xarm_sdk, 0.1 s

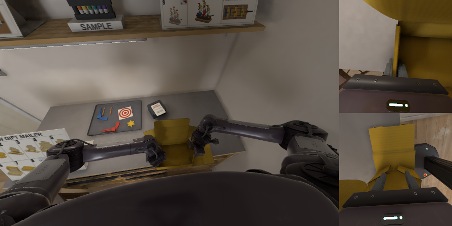R 317 -196 882, 0 -1 -100, -100 5 0, 54. L 327 47 834, 26 8 -96, -5 -99 -9, 13. Base. Head -9 54. Camera 123 -10 1588, 57 -9 -81, -15 -99 0
right.set_servo_cartesian([317.1, -196.4, 881.7, -179.7, -0.4, -92.6])
right.set_gripper_position(416)
left.set_servo_cartesian([326.6, 46.6, 834.5, -174.4, -14.9, -4.5])
left.set_gripper_position(100)
base.move(0.0, 0.0, 0.0)
head.move(-8.6, 54.4)

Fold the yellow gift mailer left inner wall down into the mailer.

right.set_servo_cartesian([317.0, -196.9, 880.0, -180.1, -0.3, -92.5])
left.set_servo_cartesian([327.6, 48.3, 818.0, -171.7, -14.7, -5.2])
left.set_gripper_position(54)
base.move(0.0, -0.1, 0.0)
